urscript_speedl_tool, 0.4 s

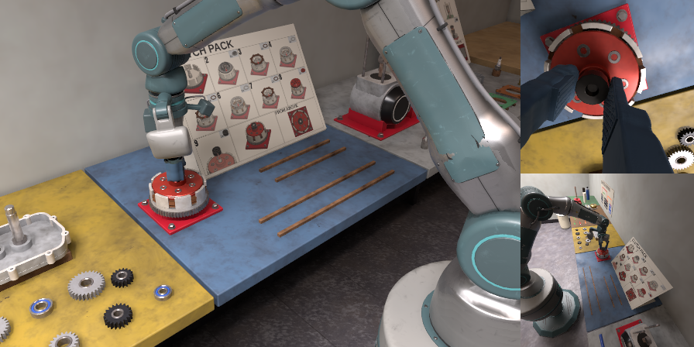R -163 488 791, 1 100 1, 10 0 -100, 30. Base. Camera 584, 1 52 85, 100 -1 0

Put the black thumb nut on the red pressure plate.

speedl(in_tool([-0.027, -0.014, 0.002, 0.00, 0.00, 2.10]), a=5)
rq_move(197)
set_base([0.000, 0.000, 0.000])
